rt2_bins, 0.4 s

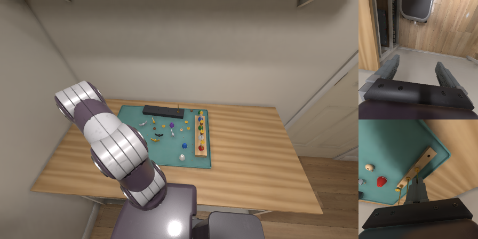R 361 -452 879, 25 -23 -94, 66 75 0, 3. L 405 88 1074, 0 0 -100, 0 100 0, 94. Base. Head -86 52. Camera -52 -77 1588, 4 -61 -79, -100 -7 0

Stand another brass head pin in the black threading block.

0 126 126 152 128 128 128 246 128 128 128 128 128 128 0 128 128 128 128 128
